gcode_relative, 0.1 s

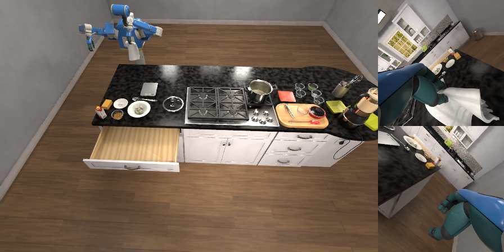R 482 -321 1176, 0 0 -100, 100 -1 0, 50, tips 15 14 124, 21 79 125, 4 79 125. L 501 139 1257, 18 0 -98, -98 0 -18, 6, tips 10 -33 125, 21 -51 126, 4 -55 126. Base. Camera 2505 839 2349, -61 -2 -79, -2 100 -1

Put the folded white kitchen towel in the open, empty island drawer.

T1 G91 G1 X0.0 Y0.0 Z0.0 A0.0 B0.0 C0.0 S50.3
T2 G91 G1 X-0.1 Y0.3 Z0.0 A0.0 B0.0 C0.0 S0.0
M100 (base) -0.1 -5.5 0.0
